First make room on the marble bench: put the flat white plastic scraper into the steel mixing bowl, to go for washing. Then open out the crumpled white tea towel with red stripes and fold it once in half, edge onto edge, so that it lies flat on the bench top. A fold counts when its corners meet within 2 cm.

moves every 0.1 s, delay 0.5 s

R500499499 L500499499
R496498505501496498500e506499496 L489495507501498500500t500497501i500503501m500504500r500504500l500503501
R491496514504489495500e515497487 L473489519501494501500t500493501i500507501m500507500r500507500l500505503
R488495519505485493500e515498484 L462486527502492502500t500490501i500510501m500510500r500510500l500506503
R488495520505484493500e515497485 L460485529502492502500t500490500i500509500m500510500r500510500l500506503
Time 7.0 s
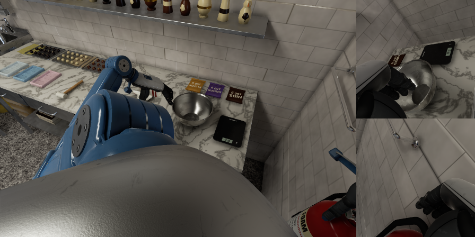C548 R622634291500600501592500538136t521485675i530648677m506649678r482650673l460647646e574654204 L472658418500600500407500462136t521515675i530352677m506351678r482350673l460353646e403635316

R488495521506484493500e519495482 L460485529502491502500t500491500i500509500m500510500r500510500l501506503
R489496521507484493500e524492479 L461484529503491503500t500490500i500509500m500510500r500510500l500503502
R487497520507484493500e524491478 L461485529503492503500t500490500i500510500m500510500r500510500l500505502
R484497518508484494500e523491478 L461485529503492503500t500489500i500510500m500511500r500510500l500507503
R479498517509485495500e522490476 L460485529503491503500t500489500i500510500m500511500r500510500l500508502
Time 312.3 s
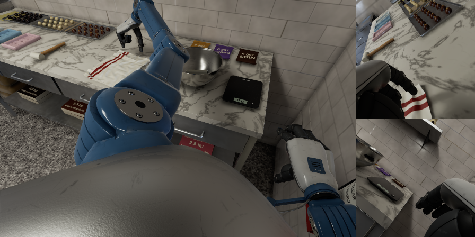C548 R585630329513582556518443580136t521485675i530649677m506649678r482650673l460647646e593650173 L430630519499600501595501467071t519494677i529365678m509438599r486442588l469443579e493582400

hold
L487498502499506498500
L475498505498512496500
L470499505498513495500
L477503504499511496500
L487508502501507498500
L495512500501503499500
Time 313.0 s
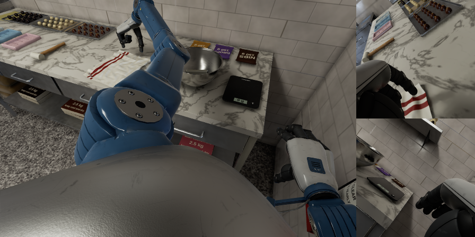C548 R585630329513582556518443580136t521485675i530649677m506649678r482650673l460647646e592649173 L430630519500600500594501466071t519494677i529365678m509438599r486442588l469443579e493582400

L499512499
L499509498
L500508497
L499507497
L500505497500500500500
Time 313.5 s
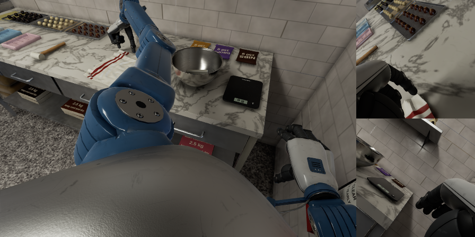C548 R586630329513582556518443580136t521485675i530649677m506649678r482650673l460647646e593650173 L420634522506600496586493449071t519494677i529365678m509438599r486442588l469443579e481577402

L501503498
L501503498
hold
L501503498
hold
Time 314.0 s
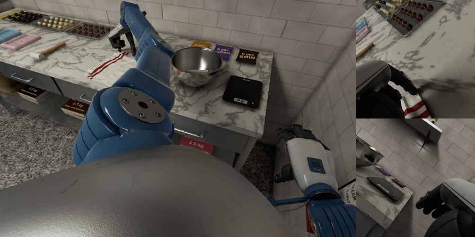C548 R585630329513582556518443580136t521485675i530649677m506649678r482650673l460647646e593649173 L419639522505600497586494449071t519494677i529366678m509438599r486442588l469443579e479580401

L501501497
L501494497
L502487498
L507482496500497500500
L513481494501493501500
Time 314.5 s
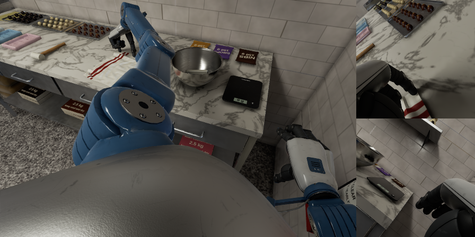C548 R585630329513582556518443580136t521485675i530649677m506649678r482650673l460647646e592650174 L419639522504600498586495449071t519494677i529365678m509438599r486442588l469443579e479581402

L522486493501489503500
L525489493501487504500e518498499
L522493493501489503500
L515493495501493502500
L506496497500496501500
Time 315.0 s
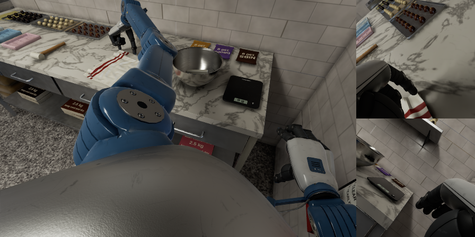C548 R585630329513582556518443580136t521485675i530649677m506649678r482650673l460647646e593649173 L422634521505600498588495452071t519494677i529365678m509438599r486442588l469443579e482580401

L502498497
hold
L500498498
L499496496t502506500i492502500m500500507r500502505l501502504
L493486485500502500500t502509500i492499500
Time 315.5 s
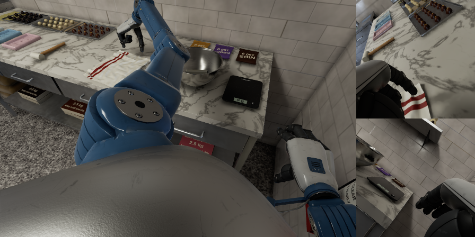C548 R585630329513582556518443580136t521485675i530649677m506649678r482650673l460647646e592649173 L431630519499600502595501469071t519494677i529365678m509438599r486442588l469443579e493581400

L486475473500504500500t501511500i494495500r500500503l500500503
L482468465500505500500t501511500i499492500r500499502l500499502
L481467462499505500500t501510499i500491499
L479472459499505500500t500508498i500492498
L478479456499505500500
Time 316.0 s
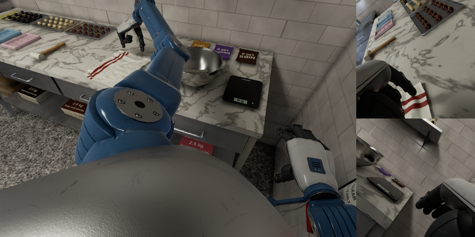C548 R585630329513582556518443580136t521485675i530649677m506649678r482650673l460647646e593650173 L431629518500600501595501469074t520497677i524366678m509438603r486443591l470445582e493581400

L478486454499506500500t500503499
L477490452499506500500e513507494
L477492451498505500500e510507494
L477492450498505500500
L477492451499505500500
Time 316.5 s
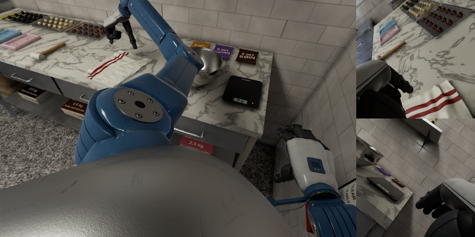C548 R585630329513582556518443580136t521485675i530649677m506649678r482650673l460647646e592650173 L421615499500600502592501460097t521514676i521353677m509438606r486443594l470444585e506588396

L477492451499505500500
L477492450498506500500
L476492450498506500500
L476492451499505500500
L477492451499505500500
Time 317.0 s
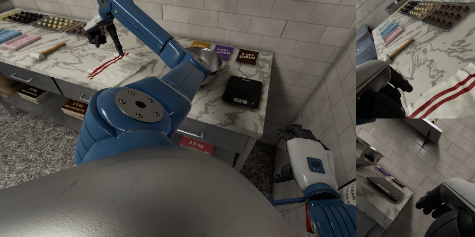C548 R585630329513582556518443580136t521485675i530649677m506649678r482650673l460647646e592650174 L409610474500600502587501450100t521516675i521351676m509438606r486443594l470444585e513593393

L477492450499505499500
L476492450499505499500
L477492452499505500500
L478492455499505500500
L483494464499504499500
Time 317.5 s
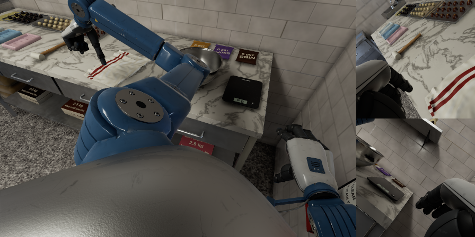C548 R585630329513582556518443580136t521485675i530649677m506649678r482650673l460647646e593650174 L397607448499600502581502441100t521516675i521351676m509438606r486443594l470444585e512594392

L488495475499503499500
L494497487
L497498494
hold
hold
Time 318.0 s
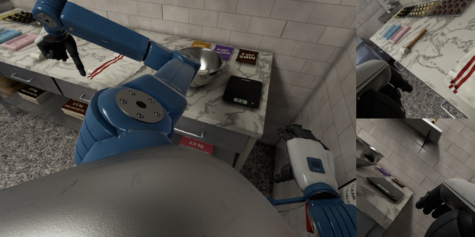C548 R585630329513582556518443580136t521485675i530649677m506649678r482650673l460647646e593650174 L386603423499600502575502434100t521516675i521351676m509438606r486443594l470444585e504591396

hold
hold
L499499499
L498500500
hold
hold
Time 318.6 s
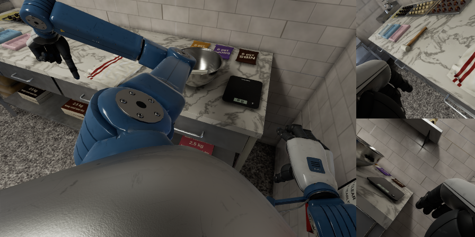C548 R585630329513582556518443580136t521485675i530649677m506649678r482650673l460647646e593650174 L383603418500600501573501432100t521516675i521351676m509438606r486443594l470444585e500589397

hold
hold
hold
hold
hold
hold
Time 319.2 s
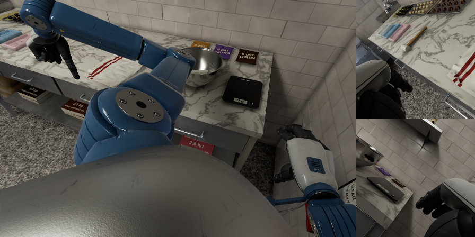C548 R585630329513582556518443580136t521485675i530649677m506649678r482650673l460647646e593650174 L383603419500600501573501432100t521516675i521351676m509438606r486443594l470444585e499589397

hold
hold
hold
hold
hold
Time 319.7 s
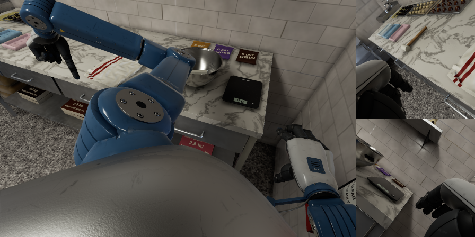C548 R585630329513582556518443580136t521485675i530649677m506649678r482650673l460647646e593650174 L383603419500600501573501432100t521516675i521351676m509438606r486443594l470444585e499589397

hold
hold
hold
hold
hold
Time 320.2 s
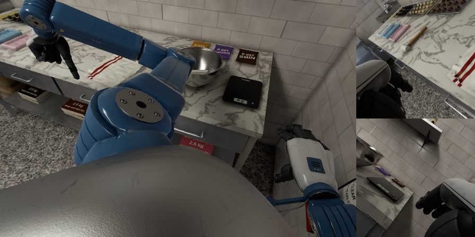C548 R585630329513582556518443580136t521485675i530649677m506649678r482650673l460647646e593650174 L383603419500600501573501432100t521516675i521351676m509438606r486443594l470444585e499589397

done
